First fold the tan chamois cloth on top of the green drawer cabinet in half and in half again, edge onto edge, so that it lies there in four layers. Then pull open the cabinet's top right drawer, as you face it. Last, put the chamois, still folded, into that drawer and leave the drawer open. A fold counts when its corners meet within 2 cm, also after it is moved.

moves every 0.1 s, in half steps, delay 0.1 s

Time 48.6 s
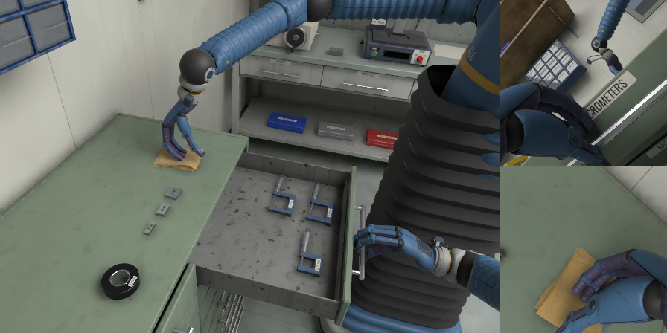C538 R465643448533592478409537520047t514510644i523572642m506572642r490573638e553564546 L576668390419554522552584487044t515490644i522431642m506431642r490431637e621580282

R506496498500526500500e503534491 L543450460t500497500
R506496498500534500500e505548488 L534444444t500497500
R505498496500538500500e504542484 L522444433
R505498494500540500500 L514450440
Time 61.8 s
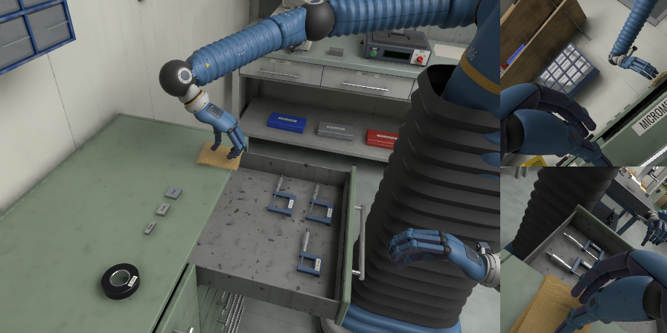C538 R488641453503599515595501469039t515515644i523568642m506569642r490569637e553573528 L586651371419554522552584487039t515486644i522431642m506431642r490431637e612551281

R550466494508496527500t500503501r500496500
R554480492508496529500t500509501i500495499m500497499r500498500
R548490492507496525500t499500500i500499500m500499500
R538492493506498521500t500505500i500497499m500498499
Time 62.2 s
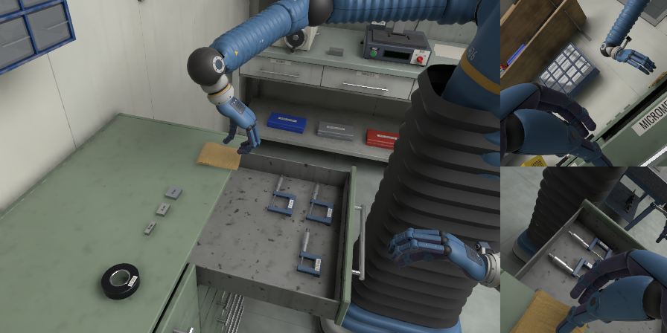C538 R497635452481596521593524473030t515521645i523565642m506566642r490566637e553564542 L587651371419554522552584487039t515486644i522431642m506431642r490431637e612551281

R522494498t500497499i500501500m500499500
hold
R503496503498500501500
hold
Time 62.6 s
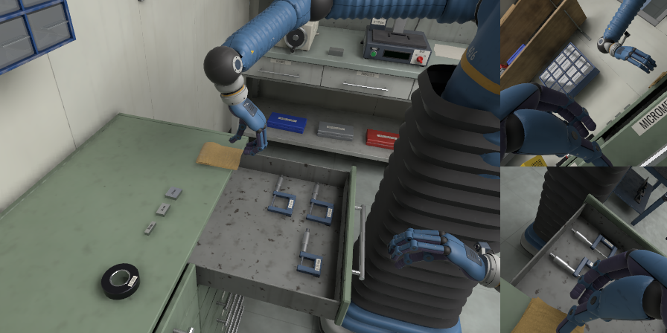C538 R500635451477595523592529474032t515519644i523565642m506565642r490567637e553563544 L586651371419554522552584487039t515486644i522431642m506431642r490431637e612551281

Ri500500501
R501506504
R497526509
R495540512e503550489
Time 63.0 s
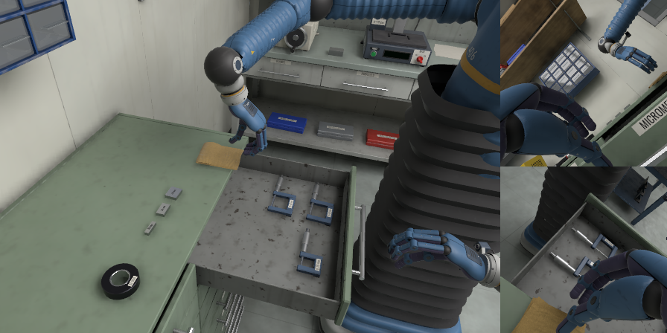C538 R499636452476595522592529474032t515519644i523565642m506565642r490567637e553563545 L586651371419554522552584487039t515486644i522431642m506431642r490431637e612551281

R497544509e505560488
R500540506e505548488
R501530504e502526487
R503518503
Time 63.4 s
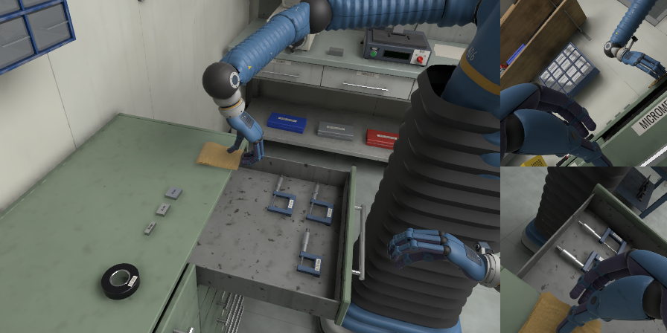C538 R498646453476595522592529474032t515519644i523565642m506565642r490567637e555573545 L586651371419554522552584487039t515486644i522431642m506431642r490431637e612551281

R504506501
R506500500502498508500t500499500
R510504499506498519500t500499500e500502500
R516506497508500529500e505516509
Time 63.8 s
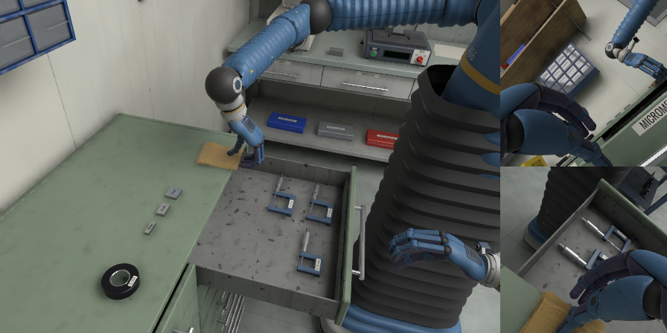C538 R498648453472593523591533475033t515517644i523565642m506565642r490567637e555573545 L586651371419554522552584487039t515486644i522431642m506431642r490431637e612551281

R520508496510500533500e505516509
R518508497508500535500e502504508
R518506497509500537500
R518508497511500536500t500502500
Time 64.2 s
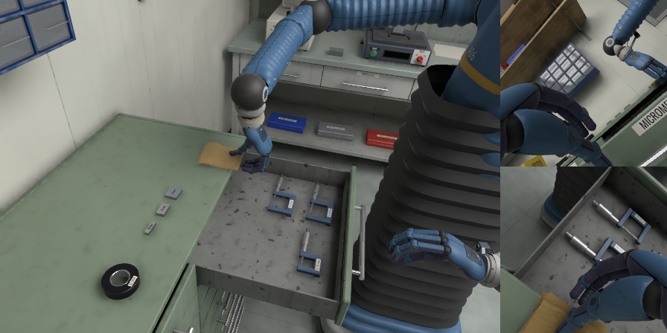C538 R501649453448580530578559478034t515516644i523565642m506565642r490567637e555574549 L586651371419554522552584487039t515486644i522431642m506431642r490431637e612551281

R518508497511500536500
R516508497510500535500
R516506497507500531500
R513504500505500524500t500501500
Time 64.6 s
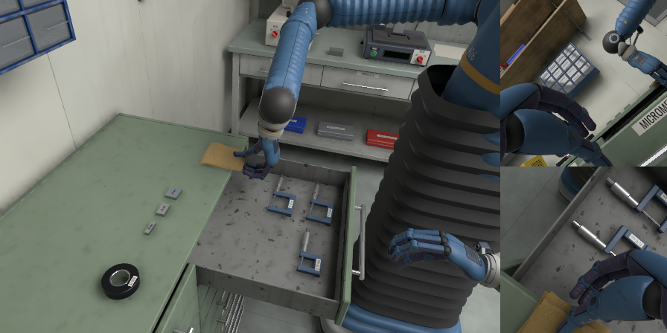C538 R503651452430562535560578483033t515517644i523565642m506565642r490567637e555570549 L586651371419554522552584487039t515486644i522431642m506431642r490431637e612551281

hold
R502496501t500504500i500496500m500497500r500497500
R502492501500500500500t500505500i500494500m500496500r500495500
R502490501t500505500i500494500m500495500r500495500
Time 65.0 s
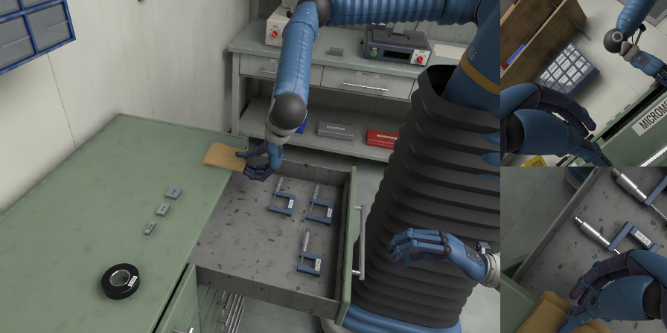C538 R503651452427558536556581484027t515520644i523562643m506563642r490564637e555570548 L586651371419554522552584487039t515486644i522431642m506431642r490431637e612551281

R502488501t500505500i500494500m500495500r500495500
R502488501t500505500i500494500m500495500r500495500
R502488501t500505500i500494500m500495501r500495500
R502488501t500505499i500494499m500495500r500495500
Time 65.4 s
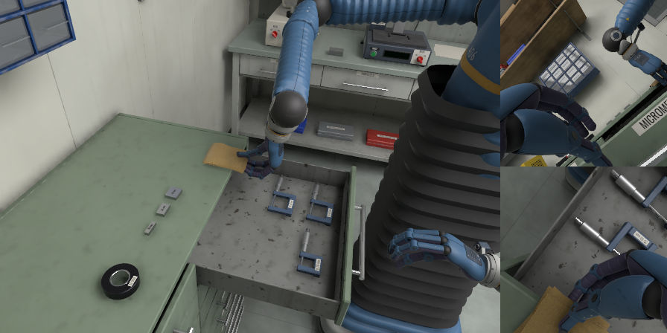C538 R503649452427558536556581484014t515526644i523554643m506556642r490557637e555569549 L586651371419554522552584487039t515486644i522431642m506431642r490431637e612551281

R502488501t500504500i500494500m500495500r500495500
R504488501t500505500i500494500m500494500r500495500
R504488501t500505500i500494500m500495500r500495500
R502490501i500493499m500495500r500495500
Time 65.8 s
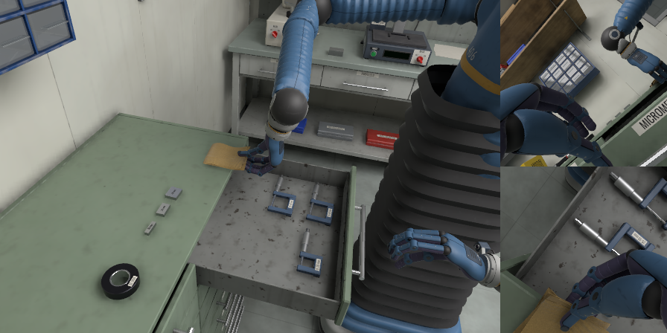C538 R503647452427558536556581484006t515528644i524549643m506551643r490552637e554568549 L586651371419554522552584487039t515486644i522431642m506431642r490431637e612551281

Rt499500500i499492499m500494499r500495500
Ri499497498m500494499r500495500
Rt500501500m500494499r500494500
Rt500504500i498495498m500499499
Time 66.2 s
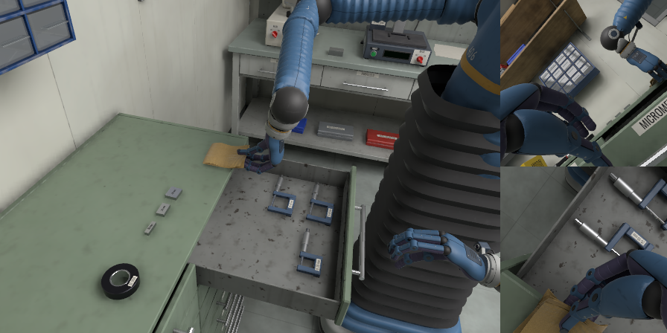C538 R503647452427558536556581484006t515526644i524546643m506546643r490546638e554568549 L586651371419554522552584487039t515486644i522431642m506431642r490431637e612551281

Rt500508500i498492498m500499498
Rt501512500i497490497m500498498
Rt501513500i498491496m500497498
hold
R504494501
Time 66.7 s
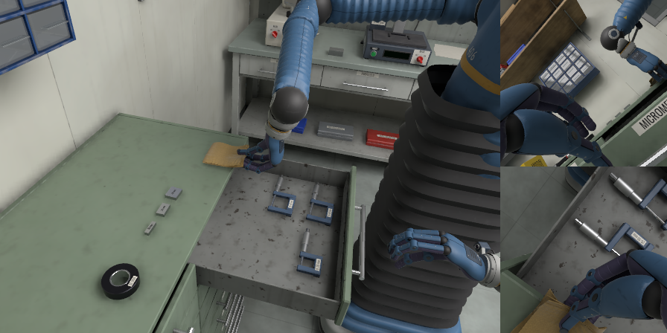C538 R503647452427558536556581484005t515526644i524545643m506546642r490543638e554568549 L586651371419554522552584487039t515486644i522431642m506431642r490431637e612551281

R512480490498500494500r500498499e500518485
R520462477496500487500e502536487
R526448469494500481500e503542482
R530444466493500477500e500524477
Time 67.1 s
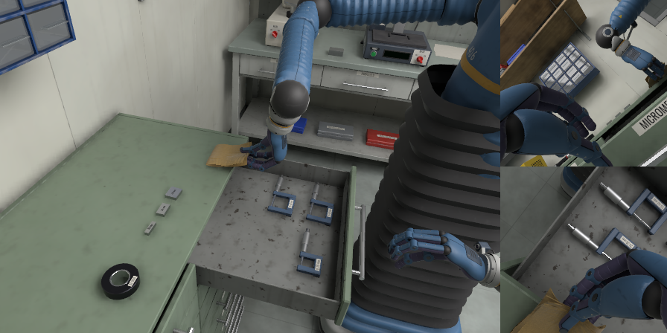C538 R506642449431563535562577483005t515526644i524545643m506546642r489544638e555571548 L586651371419554522552584487039t515486644i522431642m506431642r490431637e612551281

R530438466493500477500e495502470
R529440464495500476500e494494464
R524446455495500476500e494500450
R518454447493500475500e491484440
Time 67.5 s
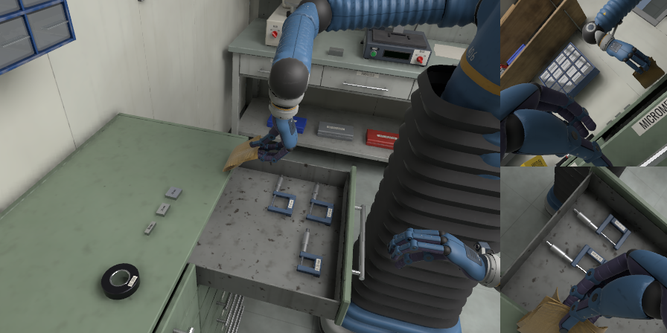C538 R513630439445577531575562479005t515526644i524545643m506546642r489544638e554573542 L586651371419554522552584487039t515486644i522431642m506431642r490431637e612551281

R500476437493502477500e489470426
R482498432494502479500e492482417
R473516431495500483500
R470522434495500485500
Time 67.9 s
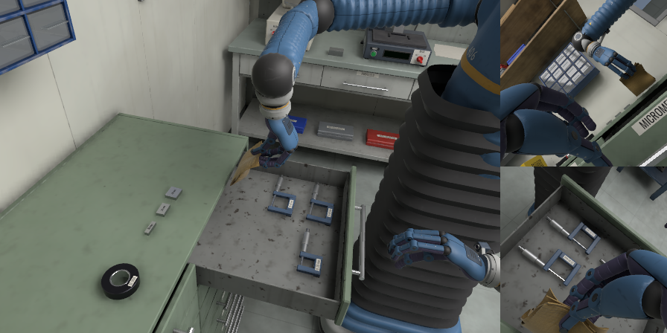C538 R511630425458586528584548476005t515526644i524545643m506546642r489544638e553570527 L586651371419554522552584487039t515486644i522431642m506431642r490431637e612552281

R469526438496500487500
R471532444495498489500
R479544458495498491500
R488554474
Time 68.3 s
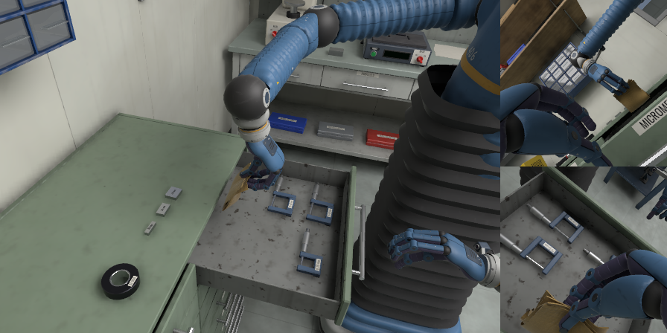C538 R505636414466591526588540476005t515526644i524545643m506546642r489544638e554573514 L586651371419554522552584487039t515486644i522431642m506431642r490431637e612552281

R501560489
R513558496498500501500
R529544493e513548486
R545530491e512546490
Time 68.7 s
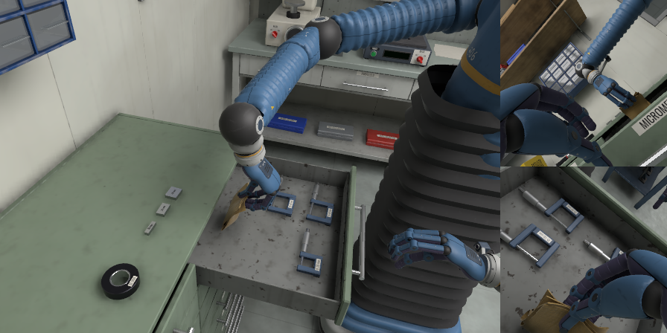C538 R507650410468591525589538475005t515526644i524545643m506546642r489544638e556582509 L586651371419554522552584487039t515486644i522431642m506431642r490431637e612552281

R552524487e510534491
R551524489e508528491
R547530490e507526490
R543534491e509528487
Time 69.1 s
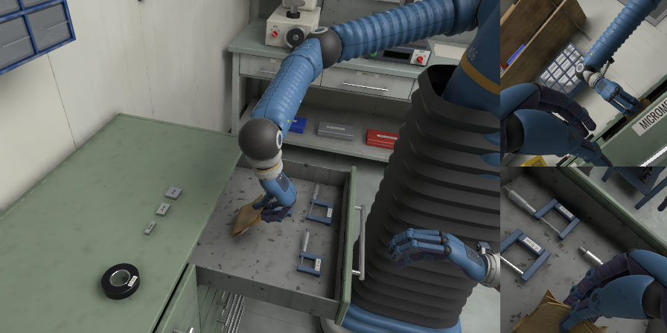C538 R517656408467591525589539475005t515526644i524545643m506546642r489544638e558589510 L586651371419554522552584487039t515486644i522431642m506431642r490431637e612552281

R537536491
R533538492
R531538493
R527534494e514534483
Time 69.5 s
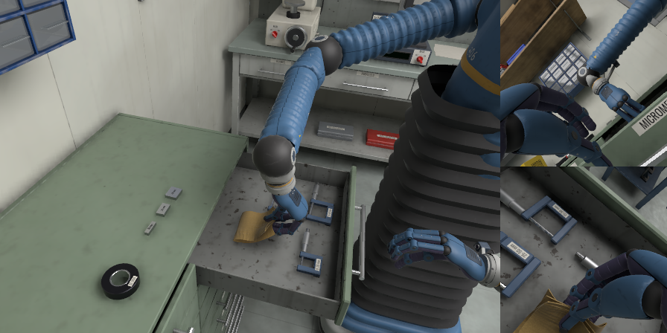C538 R523664406467591525589539475005t515526644i524545643m506546642r489544638e559593510 L586651371419554522552584487039t515486644i522431642m506431642r490431637e612551281

R518520497500500500500e514532485
R509506502
hold
hold
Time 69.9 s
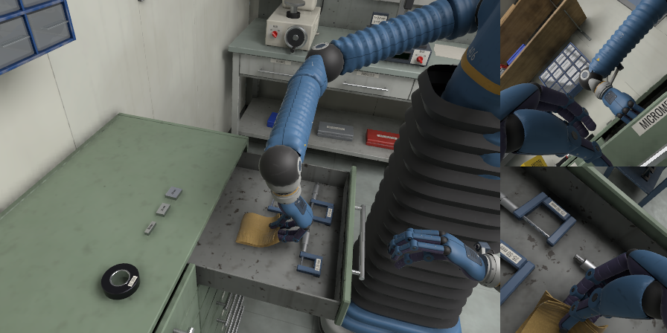C538 R526668405467591525589539475005t515526644i525545644m506546642r489544638e561598509 L586651371419554522552584487039t515486644i522431642m506431642r490431637e612551281

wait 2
R504494501499500498500
R506492500499500496500t500511500i497495497m499498499r500501499
R508490500498500494500t500505500i498504498m500505499r500508499
R508490500498500494500i499506498r500508499
R508490500498500494500t500500499i500509499m500508500r500510499
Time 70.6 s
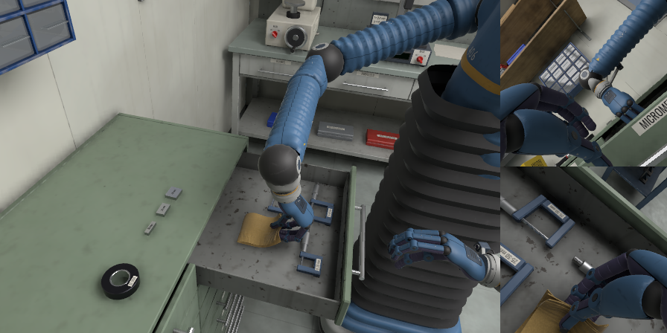C538 R527667405470592524590536475007t515528645i523549643m506550642r489549638e561598509 L586651371419554522552584487039t515486644i522431642m506431642r490431637e612552281

R508490500498500494500t500500499m500505500r500505500
R508490500t500496500i500507500m500506500r500506500
R508490500499500496500t500498500i500501500m500501500r500502500
R508490500498500494500t500494500i500503500m500503500r500504500
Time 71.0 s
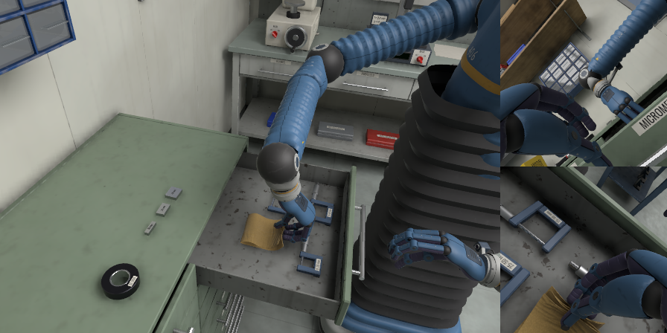C538 R529666404473594523591532475015t515528644i523558642m506557642r489557637e561599509 L586651371419554522552584487039t515486644i522431642m506431642r490431637e612552281

R508488500498500494500t500493500i500505500m500506500r500506500
R514478498t500491500i500507500m500507500r500507500
R518462499t500494500m500505500
R518442505
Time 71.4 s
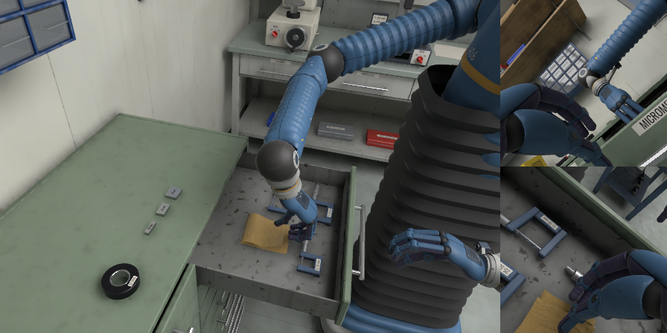C538 R531663404476595522592529474028t515520644i523563642m506563642r489564637e561598510 L586651371419554522552584487039t515486644i522431642m506431642r490431637e612552281

R516428512
R511418517
R509412522e478436517
R509410522e478428517
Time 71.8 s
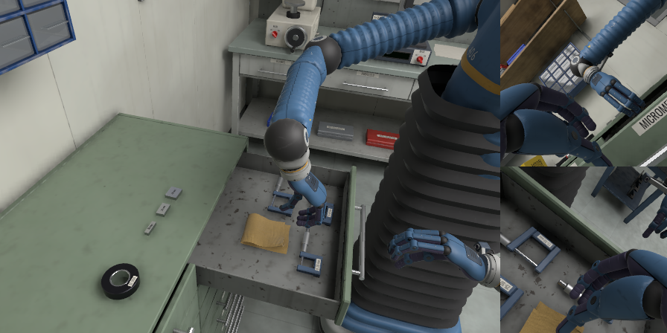C538 R533651406476594522592529474031t515519644i523565642m506565642r489565637e559593513 L586651371419554522552584487039t515486644i522431642m506431642r490431637e612552281

R506416521e480424516
R507432517e484430509
R506450513e490452503
R504470507e496478495
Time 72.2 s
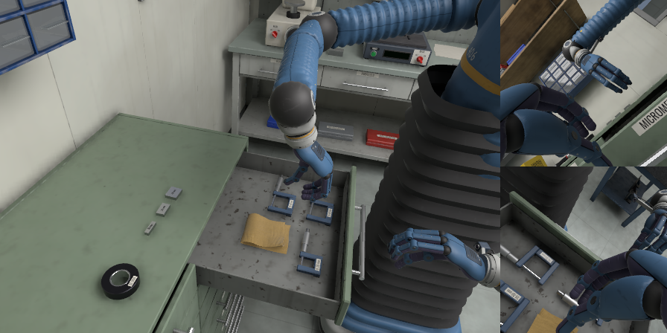C538 R534633410476594522592530474031t515519644i523565642m506565642r489565637e554575520 L586651371419554522552584487039t515486644i522431642m506431642r490431637e612552281

hold
hold
hold
hold
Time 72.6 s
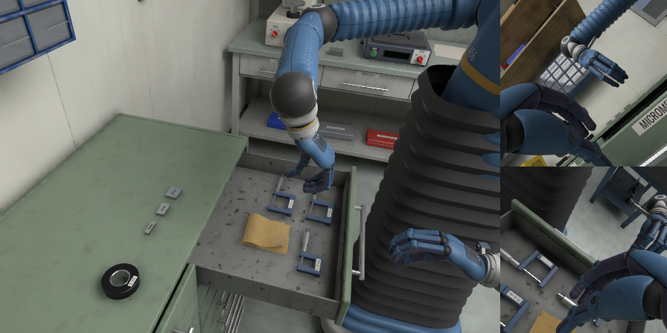C538 R534631411476595522592529474031t515519644i523565642m506565642r489565637e553574520 L586651371419554522552584487039t515486644i522431642m506431642r490431637e612552281

R488510501496508493500t500498500i500501500m500501500r500501500
R473528502492518488500m500502500r500502500
R463542502491526482500t500497500i500502500m500502500r500503500
R459546502488528481500
